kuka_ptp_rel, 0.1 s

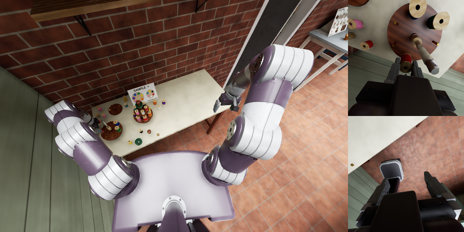R joints 25 15 24 105 0 36 -25, 385 -339 1132, 0 0 -100, 0 -100 0, 94. L joints 41 70 16 60 0 34 -98, 435 514 907, 1 0 -100, -84 -55 -1, 31. Torso joints 878. Base. Camera 10 -5 1738, 51 -5 -86, -10 -100 0

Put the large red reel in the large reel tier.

L: GRIP(21.8)
